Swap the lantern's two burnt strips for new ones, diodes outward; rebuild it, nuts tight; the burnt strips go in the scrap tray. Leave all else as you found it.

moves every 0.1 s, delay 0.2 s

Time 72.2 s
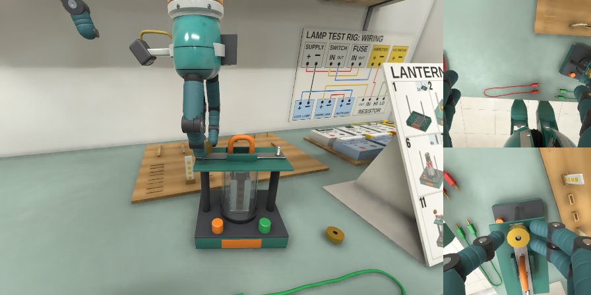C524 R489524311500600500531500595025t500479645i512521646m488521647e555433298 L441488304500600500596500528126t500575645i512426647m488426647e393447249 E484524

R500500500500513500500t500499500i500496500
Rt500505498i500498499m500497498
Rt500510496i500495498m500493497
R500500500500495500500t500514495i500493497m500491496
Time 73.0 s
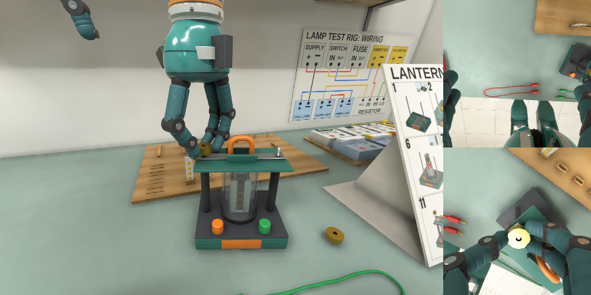C524 R489525311500600500556500583017t500483645i512517646m488516646e554433297 L441489304500600500596500528126t500575645i512426647m488426647e393448249 E484524

R501499500500439500500
R501499500500440500500
R501500500500440500500e506510503
R500500500500439500500
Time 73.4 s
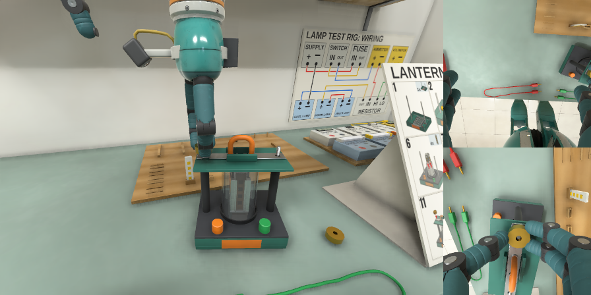C524 R489525311500600500471500596016t500483645i512517646m488516646e557438300 L441488304500600500596500528126t500575645i512426647m488426647e392447249 E484524

R500499500500440500500e503508503
R500500500500440500500
R499500500500440500500
R499499500500440500500e502507502
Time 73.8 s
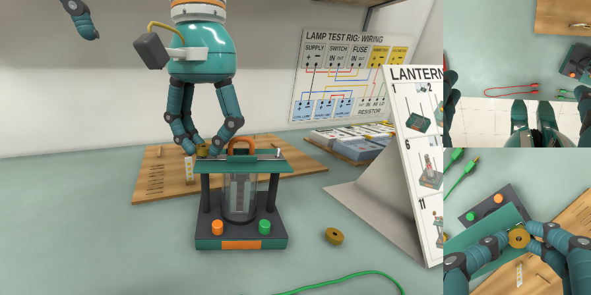C524 R490525311500600500407500537016t500483645i512517646m488516646e560442301 L441489304500600500596500528126t500575645i512426647m488426647e393448249 E484524

R499499500500439500500
R499500499500439500500
R499500499500440500500e501507502
R499499499500440499500
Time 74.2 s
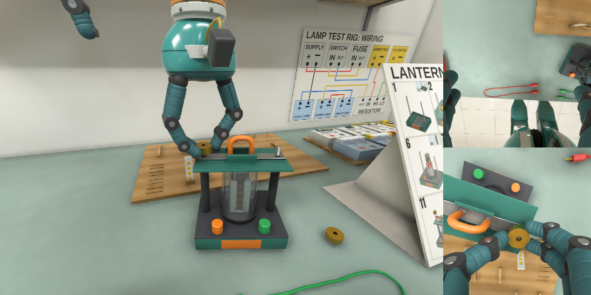C524 R490525311500600500413500450016t500483645i512517646m488515646e561446302 L441489304500600500596500528126t500575645i512426647m488426647e392447249 E484524

R499499499500439499500
R499499499500440500500t500509497i500494498m500494498e501506501
R499500498500440500500t500503499i500498499m500498499
R499499498500448500500t500499500i500501500m500501500
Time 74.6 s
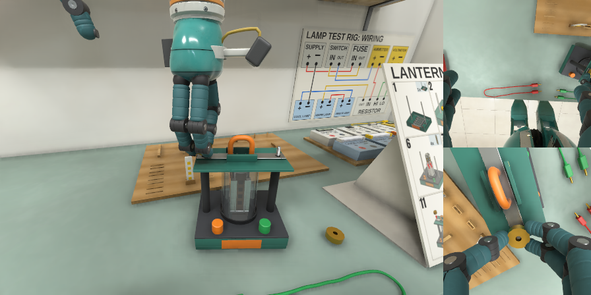C524 R489525311500600500485500401016t500483645i512517646m488515646e562450303 L441489304500600500596500528126t500575645i512426647m488426647e393448249 E484524

R499498500499489500500t500498500i500502500m500503500e499499500
R500497501500533500500t500497500i500504500m500504500
R500498501500554500500t500497500i500504500m500504500
R501501501500558500500t500505500i500496501m500497501e499493499
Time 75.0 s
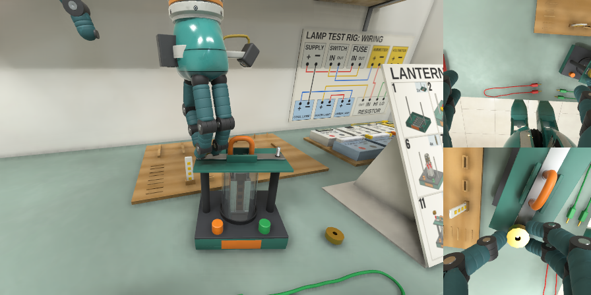C524 R489525311500600500543500410020t500480646i512518646m488517646e562452304 L441489304500600500596500528126t500575645i512426647m488426647e393448249 E484524

R501503501500558500500t500505500i500496501
R500502500500554500500t500505500m500495500
R500501500500534500500t500503499i500498499m500498499
R500501500500513500500t500508497i500495498m500496498
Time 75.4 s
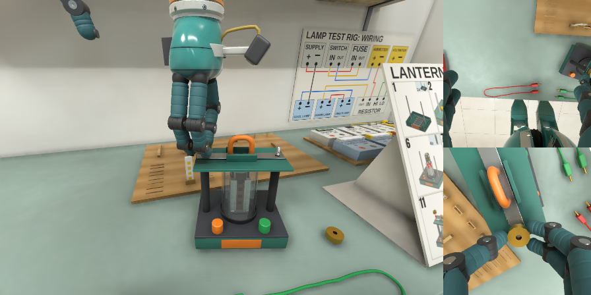C524 R489524312500600500462500407019t500482646i512518647m488517647e561448303 L441489304500600500596500528126t500575645i512426647m488426647e392448249 E484524

Rt500512495i500492497m500493497
Rt500511495
Rt500506498i500495499m500496499
Rt500502500i500499500m500499500
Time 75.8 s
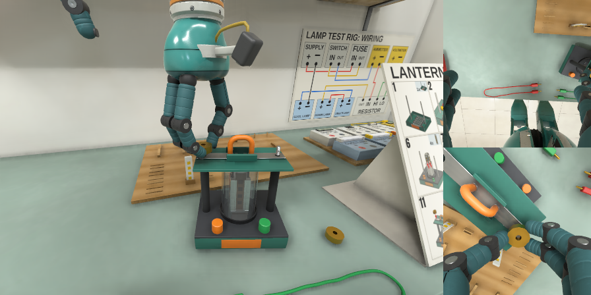C524 R489525312500600500435500424016t500483645i512517647m488515646e561448303 L441488304500600500596500528126t500575645i512426647m488426647e392447249 E484524

Rt500499500i500501500m500501500
Rt500498500i500502500m500503500
Rt500497500i500504500m500504500
Rt500496500i500505500m500505500
Rt500495500m500505500
Rt500497500i500502500
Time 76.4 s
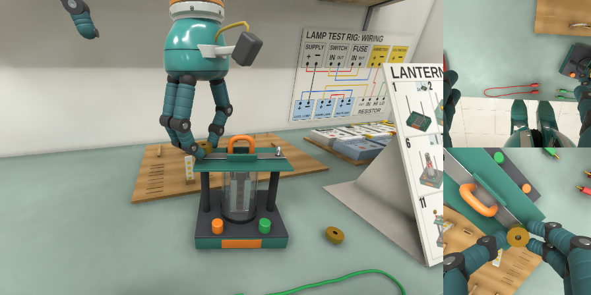C524 R489525312500600500436500423022t500480646i512520647m488518646e561448303 L441488304500600500596500528126t500575645i512426647m488426647e392447249 E484524

hold
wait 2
R501500499
R502500498t500505500i500495500m500496500e501496498
Rt500506500i500494500m500495500
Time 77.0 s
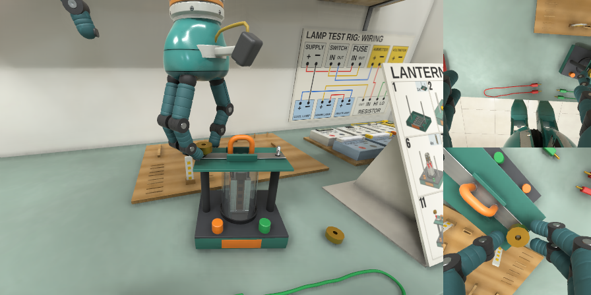C524 R489525312500600500436500423029t500476646i512523647m488522646e561448303 L441488304500600500596500528126t500575645i512426647m488426647e392447249 E484524

hold
R500501499t500505500i500495500m500495500
Rt500503499i500498499m500499500
Rt500507497i500496498m500496498
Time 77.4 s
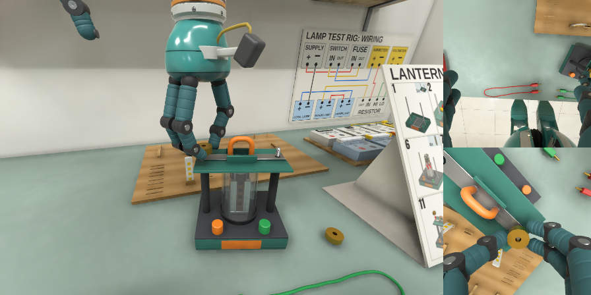C524 R490525311500600500436500423020t500481646i512518647m488518646e561448303 L441489304500600500596500528126t500575645i512426647m488426647e393448249 E484524

Rt500511495i500493497m500493497
Rt500511495m500492497
Rt500512495i500493498m500492497
hold
Rm500492497
Ri500494498
hold
R499499499500496500500
R499499499500476500500
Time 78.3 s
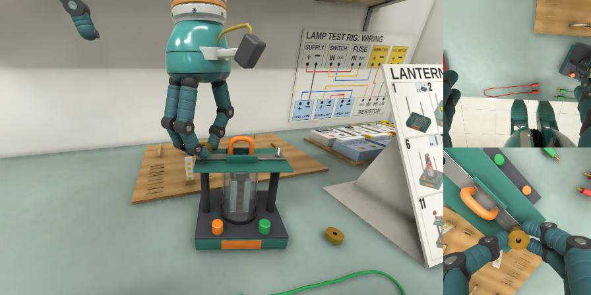C524 R490525311500600500436500423015t500483645i512514646m488517646e561448302 L441489304500600500596500528126t500575645i512426647m488426647e393448249 E484524

R499499499500454500500
R498499499500443500500e501506502
R498499499500440500500
R498500498500440500500e500505501
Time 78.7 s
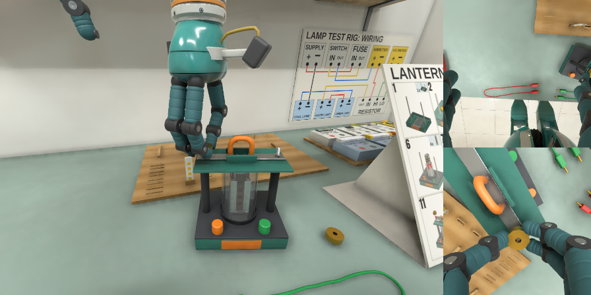C524 R490525311500600500465500406015t500483645i512514646m488517646e562449303 L441489304500600500596500528126t500575645i512426647m488426647e393448249 E484524

R498500498500445500500
R498500498500465500500
R499500498499486500500
hold
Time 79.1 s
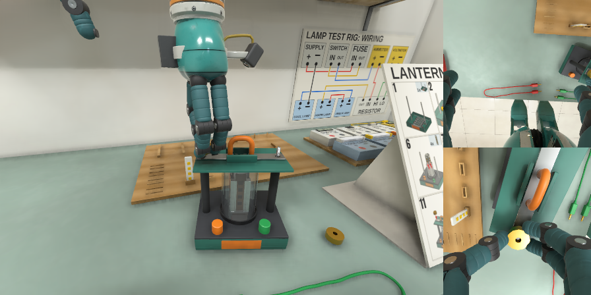C524 R489525311500600501547501412015t500483645i512514646m488516646e562452303 L441489304500600500596500528126t500575645i512426647m488426647e392447249 E484524

hold
R499498497
R499497497
R499495497
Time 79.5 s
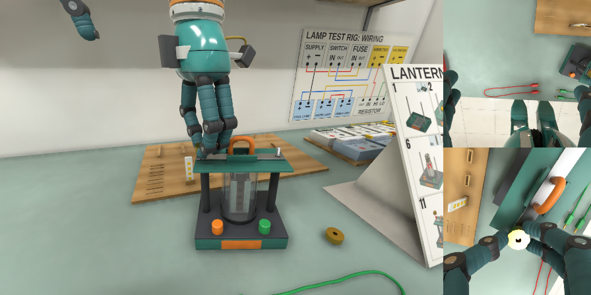C524 R489525311500600500557500418015t500483645i512514646m488516646e562452304 L441489304500600500596500528126t500575645i512426647m488426647e393448249 E484524

R499494497
R499492498
R500492498
R500492498
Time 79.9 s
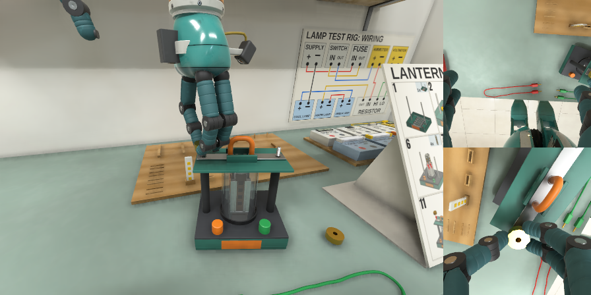C524 R489523311500600500557500418015t500483645i512514646m488516646e562451303 L441489304500600500596500528126t500575645i512426647m488426647e393448249 E484524

R500493500t500507498i500497499m500495499
hold
R500498500
Ri500496498
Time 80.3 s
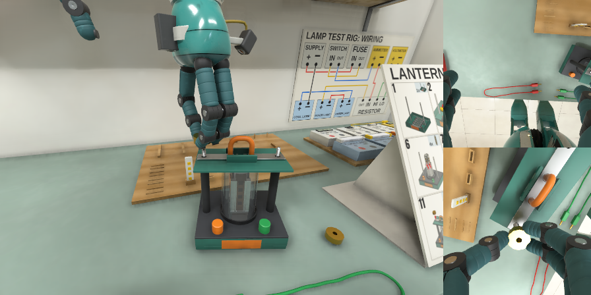C524 R489520311500600500557500418015t500483645i512514646m488517646e562450303 L441489304500600500596500528126t500575645i512426647m488426647e393448249 E484524

hold
R501498500 L501500500t500496500i500504500m500504500
R504488501500504500500 L507503501500496500500t500488500i500512500m500512500
R510478502500510500500e510485495 L515507502500491500500t500488500i500512500m500512500
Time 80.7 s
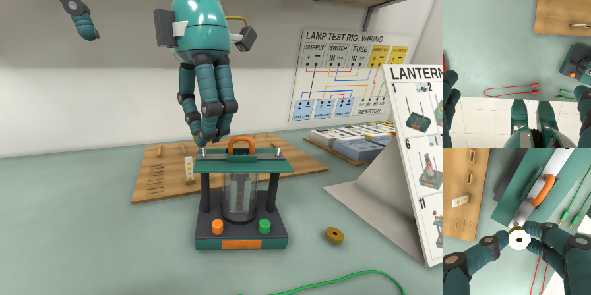C524 R489520311500600500557500418016t500483645i512515646m488517646e563450303 L441489304500600500596500528126t500575645i512426647m488426647e393448249 E484524

R526479504501523500500e524482493 L529513503500483500500t500490500i500511500m500511500
R541485506500537500500e538486490 L541518504500476500500t500493500i500511500m500511500
R549491507499544500500e544490488 L550523506500471500500t500494500i500511500m500511500
R551491507500546500500t500508497i500495499m500493498e545490484 L554523507500468500500t500495500i500511500m500511500
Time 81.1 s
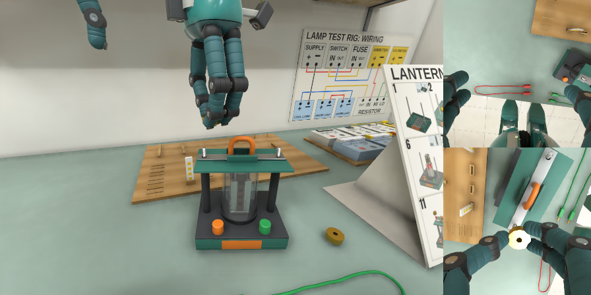C524 R495513312500600501542501409016t500483645i512515646m488517646e568445301 L447492305500600500591500541106t500563646i512439647m488439647e396448252 E484524

R550497506500546500500t500509496i500494498m500492497e543495483 L555526507500467500500t500494500i500511500m500511500
R550501506500546499500t500510496i500493498e541497481 L556525507501467500500t500493500i500511500m500511500
R547514506499543499500t500511496m500491497e536502483 L555525506500467500500t500492500i500511500m500511500
R541527505499538500500 L554525506500467499500t500491500i500512500m500512500
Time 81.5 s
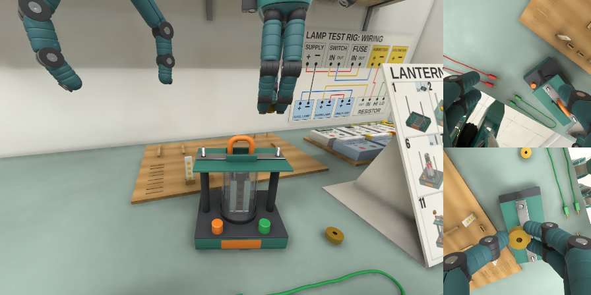C524 R516510315499600501476500403015t500484645i512515646m488517646e588441295 L470502308500600500564500577087t500556646i512452647m488452647e411451263 E484524

R529531504500528500500t500508497i500494498m500493498 L551525506500469499500t500491500i500511500m500511500
R517527502500517500500t500507497i500495498 L544521506501472500500t500491500i500505500m500505500
R510525501500510499500t500506498m500494498 L532516504501479500500t500491500i500504500m500504500
R508524501500506499500 L520510502501488500500t500489500
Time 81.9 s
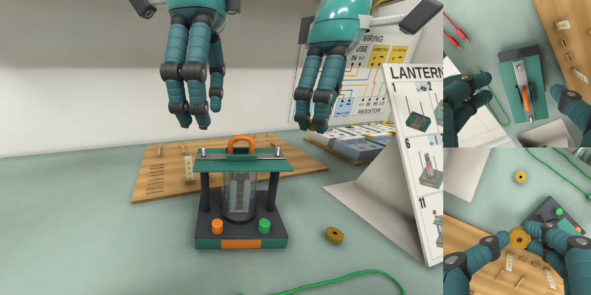C524 R533519317500600500429500430015t500484645i512515646m488517646e601444289 L493513310500600499521501598063t500546646i512465647m488465647e430455270 E484524

R506524501500505500500i500496499 L508505501500494500500t500491498i500510498m500510498
R504524501500505500500 L502502500t500497500i500501500m500501500
R503525501501504500500e499507503 L500500500t500498500i500499500m500499500
R503525500
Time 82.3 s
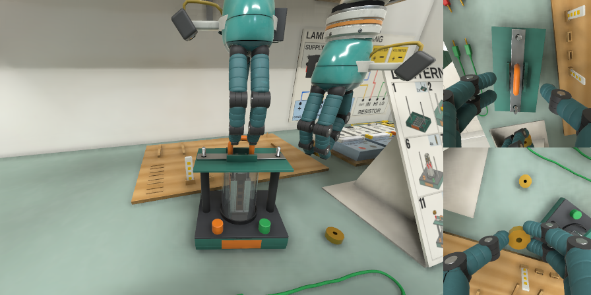C524 R537530317500600500421500439015t500483645i512515646m488517646e602449290 L503518312499600500499500600047t500534646i512470647m488470647e440457272 E484524

R502524500500501500500t500508497i500495498
R502525500500502500500t500507497i500496498
R501525500
R500525500
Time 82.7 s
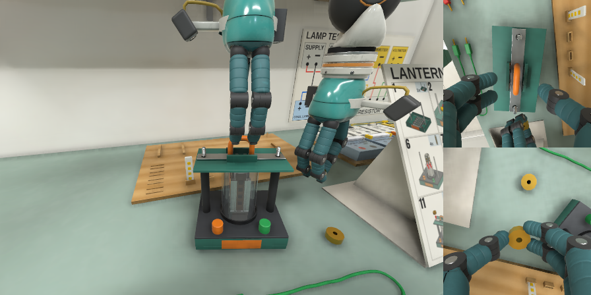C524 R538542317500600500418500443015t500483645i512515646m488517646e601454292 L503518312500600500498500600045t500532646i512470647m488470647e440457272 E484524

R500525500
R500525500
R500524500e494510505
R500521501
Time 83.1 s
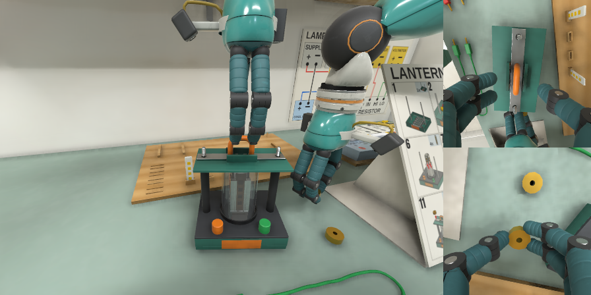C524 R538553317500600500418500443015t500483645i512515645m488517646e599460294 L503518311500600500499500600045t500532646i512469647m488469647e440457272 E484524

R500512500
Rt500505498i500497499m500495498
Rt500502500i500499500m500498500
Rt500499500i500501500m500501500
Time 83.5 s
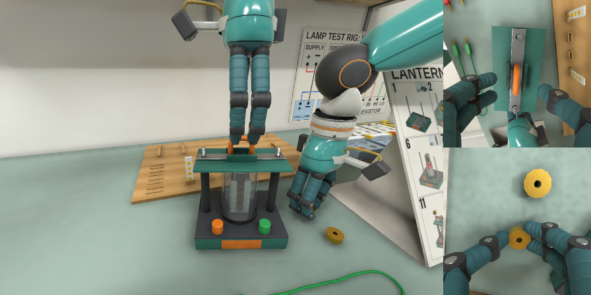C524 R538560318500600500417500443015t500483645i512515645m488517646e598462295 L503518312500600500499500600045t500532646i512469647m488469647e440457272 E484524

Rt500498500i500502500m500502500
Rt500497500i500504500m500504500
Rt500496500i500505500m500505500
Rt500494500i500507500m500506500
